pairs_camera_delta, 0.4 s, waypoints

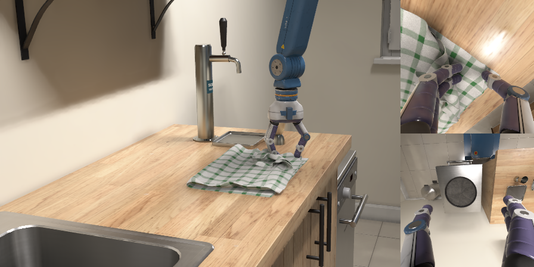R 375 -466 1904, 4 97 23, -40 23 -89, 126, tips 0 -75 146, 12 74 147, -12 74 147. L 227 54 1502, 1 97 23, 99 -3 11, 35, tips 0 35 145, 12 -17 147, -12 -17 147. Camera 1340, -4 -97 -23

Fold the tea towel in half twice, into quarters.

R: position x=+0 y=+0 z=+0 | L: position x=+0 y=+3 z=+1 rotation rx=+0.1 ry=+0.1 rz=-1.3 grip=+4 thumb thumb_x=+0 thumb_y=+4 thumb_z=+0 index index_x=+0 index_y=+1 index_z=+0 middle middle_x=+0 middle_y=+0 middle_z=+0
